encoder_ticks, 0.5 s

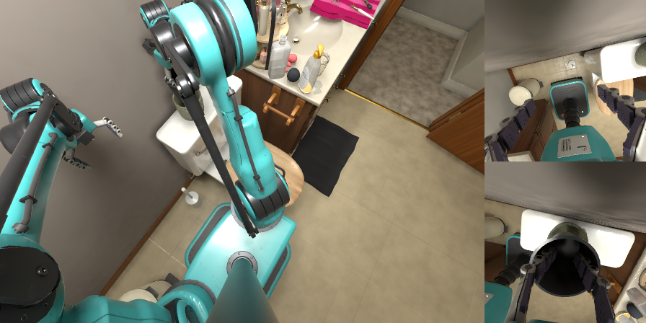R joints 25 28 125 0 90 -25, 516 -403 197, 0 1 -100, 0 -100 -1, 54. L joints -25 24 119 0 90 25, 514 -45 240, 0 0 -100, 0 -100 0, 116. Torso joints 180. Camera 6 -49 864, 20 -30 -93, -84 -55 0
2333,2366,3471,2053,3074,1764,54,1766,2318,3397,2048,3071,2330,116,180

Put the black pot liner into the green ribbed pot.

2337,2372,3473,2050,3071,1760,55,1766,2318,3397,2047,3072,2330,116,180
